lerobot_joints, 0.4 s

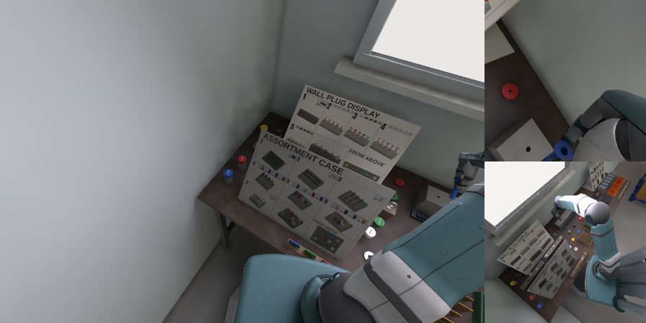R joints 43 36 88 33 -33, 494 -415 184, -34 -13 -93, 92 -26 -30, 2, tips 16 35 124, 16 58 126, 7 45 65. Torso joints 648. Base. Camera 10 189 789, 56 12 -82, 21 -98 0
{"j1.pos": 43.2, "j2.pos": 36.3, "j3.pos": 87.9, "j4.pos": 33.5, "j5.pos": -33.0, "grip.pos": 2, "thumb_x.pos": 16.5, "thumb_y.pos": 34.5, "thumb_z.pos": 124.2, "index_x.pos": 16.2, "index_y.pos": 58.0, "index_z.pos": 125.7, "middle_x.pos": 6.7, "middle_y.pos": 44.8, "middle_z.pos": 65.0, "t1.pos": 648.1, "forward.pos": 0.0, "left.pos": 0.0, "turn_left.pos": 0.0}

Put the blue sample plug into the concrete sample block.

{"j1.pos": 52.3, "j2.pos": 40.3, "j3.pos": 81.6, "j4.pos": 28.1, "j5.pos": -14.1, "grip.pos": 0, "thumb_x.pos": 17.3, "thumb_y.pos": 40.1, "thumb_z.pos": 122.8, "index_x.pos": 17.1, "index_y.pos": 51.6, "index_z.pos": 123.7, "middle_x.pos": 6.7, "middle_y.pos": 44.7, "middle_z.pos": 64.8, "t1.pos": 648.1, "forward.pos": 0.2, "left.pos": 0.0, "turn_left.pos": 0.0}
